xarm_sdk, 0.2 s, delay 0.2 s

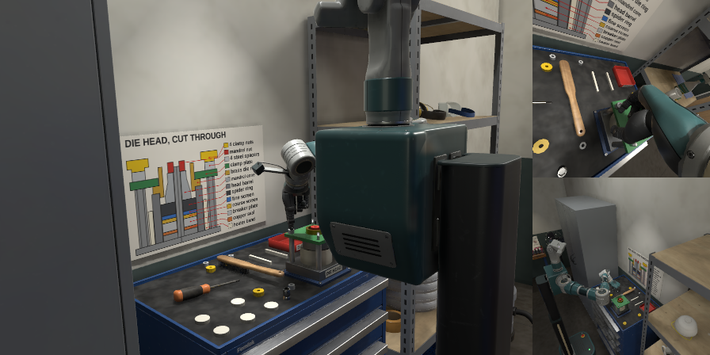R 480 -243 174, 1 0 -100, 71 -70 1, 16, tips 15 25 125, 15 69 126, 6 44 74, -10 41 66, -21 39 60. Base. Camera -296 634 496, 69 -70 -16, -72 -70 -4
arm.set_servo_cartesian([479.9, -243.3, 173.7, 179.7, -0.4, 45.6])
arm.set_gripper_position(144)
arm.move_thumb(15.2, 24.9, 125.0)
arm.move_index(15.4, 68.7, 125.7)
arm.move_middle(6.3, 43.6, 73.7)
arm.move_ring(-10.0, 40.6, 65.7)
arm.move_little(-21.4, 39.1, 59.7)
base.move(0.0, 0.0, 0.0)

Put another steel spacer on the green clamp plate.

arm.set_servo_cartesian([447.8, -203.0, 112.7, 180.0, 0.3, 16.2])
arm.set_gripper_position(152)
arm.move_thumb(15.0, 24.5, 124.9)
arm.move_index(15.3, 68.7, 125.7)
arm.move_middle(6.2, 43.8, 73.3)
arm.move_little(-21.1, 39.1, 59.9)
base.move(-0.1, -0.1, 0.0)
